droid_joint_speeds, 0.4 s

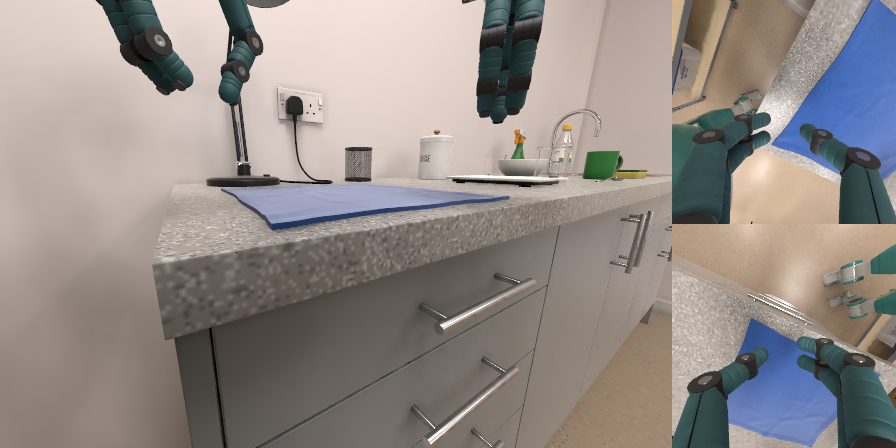R joints 126 53 -67 95 107 -103 -89, 493 -76 1015, 0 0 -100, -95 31 0, 31, tips 0 -26 145, 12 22 146, -12 22 146. L joints 133 81 -73 124 -60 97 57, 381 185 1024, 0 0 -100, 95 -31 0, 31, tips 0 26 145, 12 -22 146, -12 -22 146. Torso joints 376. Camera 185 22 951, 95 23 -22, 24 -97 0

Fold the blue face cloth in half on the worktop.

[-0.07, -0.03, 0.01, -0.09, -0.09, 0.01, -0.80, 0.71, 0.000, 0.000, -0.002, 0.000, 0.000, 0.000, 0.000, 0.000, 0.000, 0.03, -0.17, -0.10, 0.07, -0.05, -0.14, 0.86, 0.72, 0.000, 0.000, 0.000, 0.000, 0.000, 0.000, 0.000, 0.000, 0.000, 0.001]
